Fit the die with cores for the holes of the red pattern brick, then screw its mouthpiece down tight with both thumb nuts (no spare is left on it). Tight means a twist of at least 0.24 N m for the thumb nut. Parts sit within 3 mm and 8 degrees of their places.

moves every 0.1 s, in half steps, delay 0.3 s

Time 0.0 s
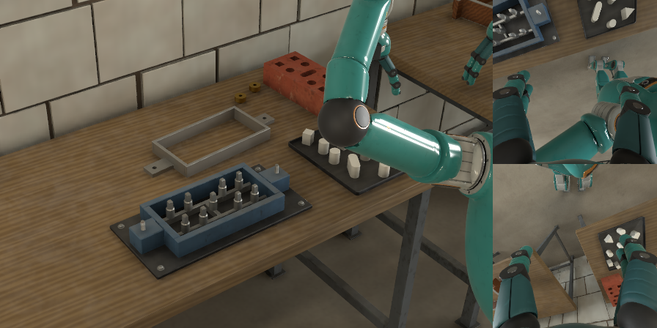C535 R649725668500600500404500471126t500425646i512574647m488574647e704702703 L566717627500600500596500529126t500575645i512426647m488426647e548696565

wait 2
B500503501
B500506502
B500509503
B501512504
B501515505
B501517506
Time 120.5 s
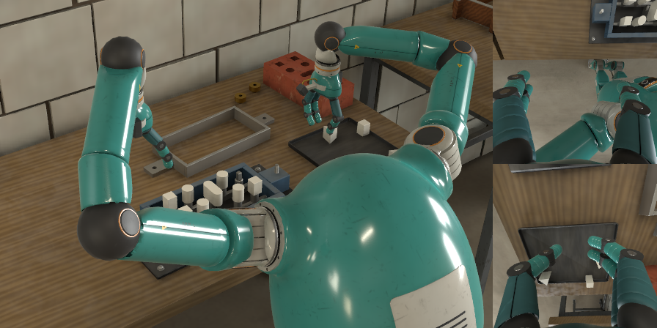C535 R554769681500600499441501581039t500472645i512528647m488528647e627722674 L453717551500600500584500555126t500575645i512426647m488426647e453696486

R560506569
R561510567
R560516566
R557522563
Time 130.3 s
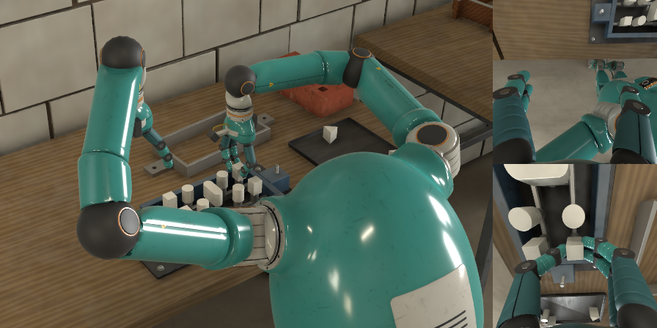C535 R501779644500600501440499580018t500482645i512517646m488517646e569727673 L453717552500600500584500555126t500575645i512426647m488426647e453695486

Rt500511496i500492497m500491497
Rt500499500i500499500m500499500
Rt500499500i500501500m500501500
Rt500498500i500502500m500502500
Rt500497500i500503500m500503500
Rt500493500i500507500m500507500
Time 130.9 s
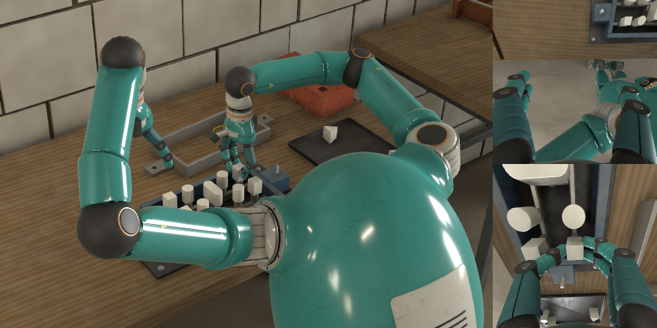C535 R501779644500600501440499580019t500481645i512518646m488518647e569727673 L453717552500600500584500555126t500575645i512426647m488426647e453695486

Rt500494500i500506500
Ri500504500
hold
hold
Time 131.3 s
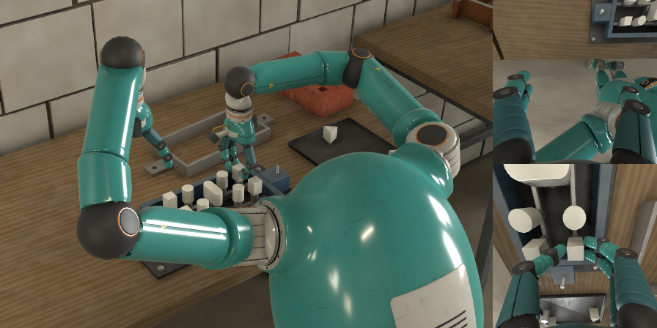C535 R501779643500600501440499580031t500476645i512524647m488523647e569727673 L453717551500600500584500555126t500575645i512426647m488426647e453695486

R499496502
R499488502499500502500
R502474501
R503460503
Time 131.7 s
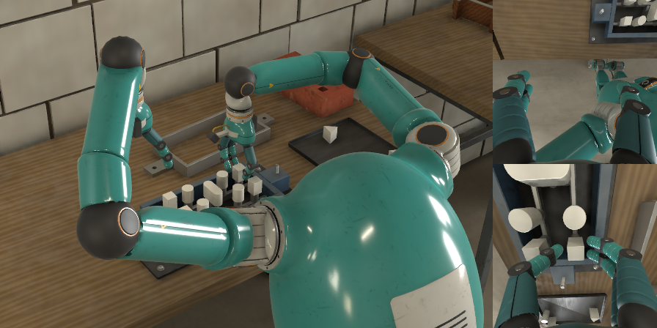C535 R501779643500600501440499580035t500473645i512526647m488526647e569727673 L453717551500600500584500555126t500575645i512426647m488426647e453695486

R512456517498502499500
R528462545498508499500
R539476570500512500500
R543490578500516500500
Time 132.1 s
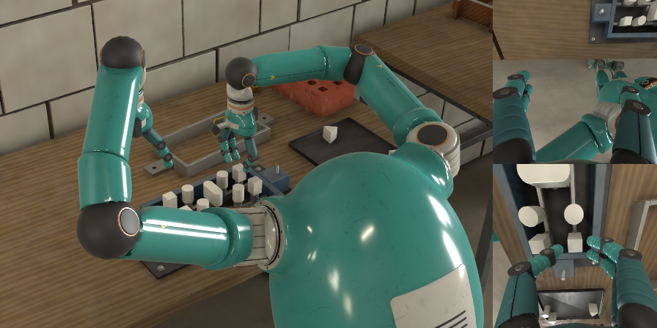C535 R502772645500600500440500580036t500473645i512526647m488526647e571724673 L453717551500600500584500555126t500575645i512426647m488426647e453695486

R543500578500518500500
R544504576500518500500
R545506575500518500500e558498511
R542508575500518500500
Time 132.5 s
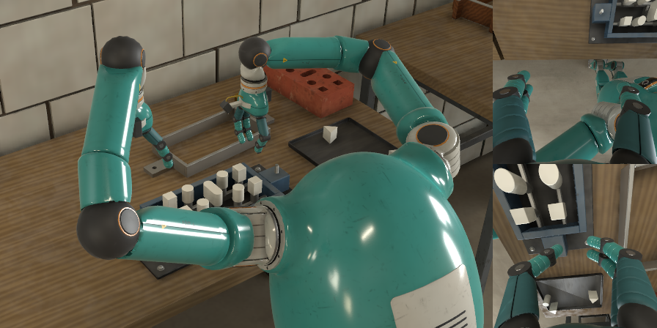C535 R511769661500600500449500586036t500473645i512526647m488526647e583723677 L453717552500600500584500555126t500575645i512426647m488426647e453695486

R541506577500518500500
R541506577501518498500
R541504577501516498500
R537502568500514500500
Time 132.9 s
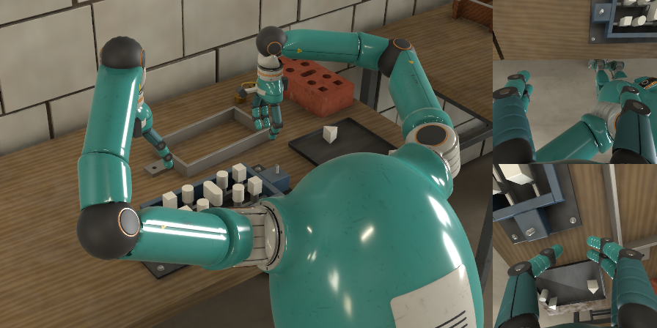C535 R520770677499600499461500592036t500473645i512526647m488526647e594724679 L453717551500600500584500555126t500575645i512426647m488426647e453695486

R533500558500514500500
R525502543501510498500
R514502527503506500500
R507502513
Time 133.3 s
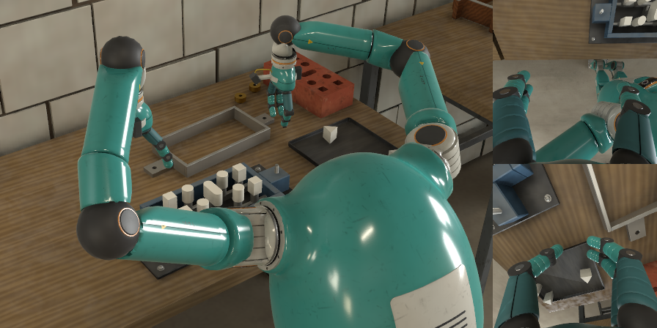C535 R529771692500600499472501596036t500473645i512526647m488526647e601724679 L453717552500600500584500555126t500575645i512426647m488426647e453695486

R503502503
R500502500500500500500
R500500500
hold
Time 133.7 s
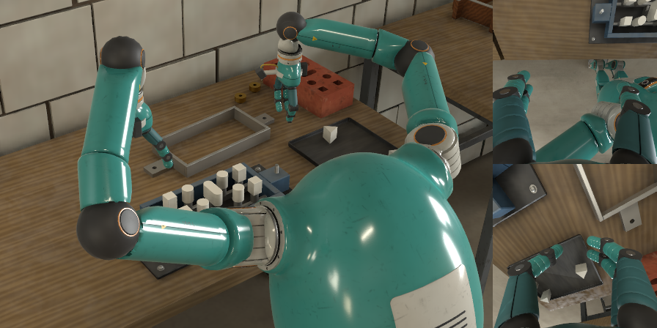C535 R531771695500600500475500597036t500473645i512526647m488526647e603725679 L453717551500600500584500555126t500575645i512426647m488426647e453695486

hold
B501498503
B502494512
B505487525
B508481538
B510475549
